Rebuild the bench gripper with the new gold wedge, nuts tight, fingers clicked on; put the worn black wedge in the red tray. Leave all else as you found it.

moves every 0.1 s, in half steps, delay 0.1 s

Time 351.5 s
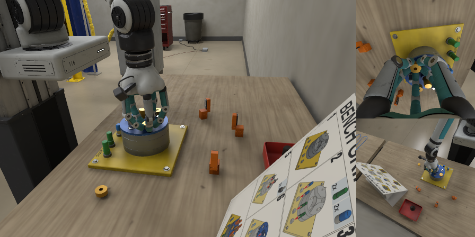C527 R476573381502600501469499595022t500481648i517494646m511516647r488517648l482494648e426430419

Rt500500499i501500499m500500499r499500499l499500499
Rt500499500m501500500r499501500
R497500501t500495500i504499500m503503500r497504500l495498500
Rt500492499i508498500m505506499r496505499l493498500
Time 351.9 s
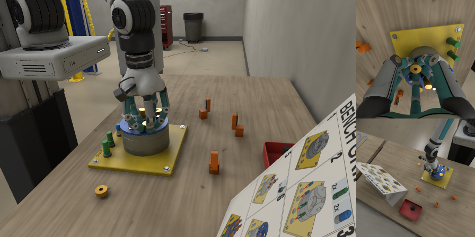C527 R477574381502600501469499595025t500480648i519494646m511517647r488518647l481494647e427430419

Rm504505499r497503499l495498500
Rt500498499i504499501m502502500r499501500l498499500
Ri500500501
hold
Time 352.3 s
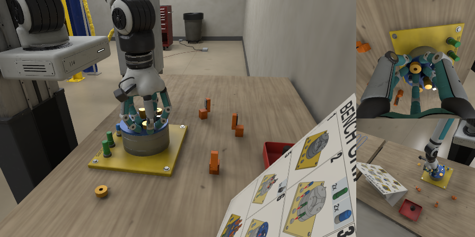C527 R476574381502600502469499595036t500474647i525492647m515521647r485521647l475492647e427430419

Rt500501500
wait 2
R498486499499500502500
R498474499497500503500
R500472500
R497476501
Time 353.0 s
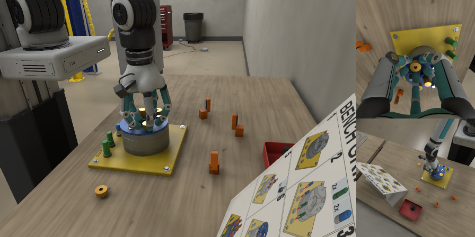C527 R477570381500600500469500595035t500474647i524492647m515521647r485521647l475492647e425429421

hold
R498496499
hold
hold
